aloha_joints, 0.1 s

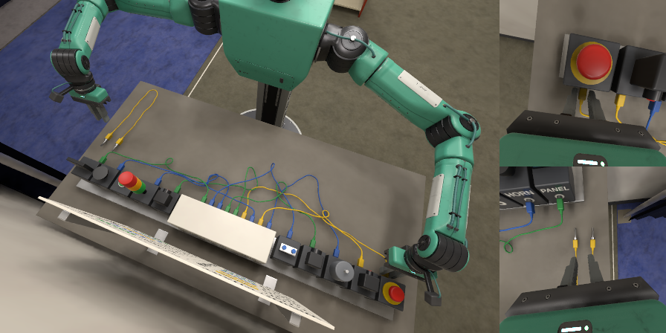R joints 85 86 -81 112 86 -80 22, 514 -492 123, 24 3 -97, 10 -100 -1, 21. L joints 66 70 -63 79 80 -78 7, 639 598 65, 25 0 -97, 1 -100 0, 21. Torso joints 568. Base. Camera 784 187 819, -38 -13 -91, -37 93 2
[1.151, 1.226, -1.101, 1.375, 1.393, -1.355, 0.123, 0.19, 1.475, 1.493, -1.422, 1.961, 1.501, -1.388, 0.376, 0.19, 0.568, 0.000, 0.000, 0.000]

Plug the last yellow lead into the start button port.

[1.168, 1.249, -1.084, 1.409, 1.401, -1.381, 0.133, 0.19, 1.433, 1.464, -1.442, 1.884, 1.445, -1.335, 0.467, 0.19, 0.568, 0.000, 0.000, 0.000]
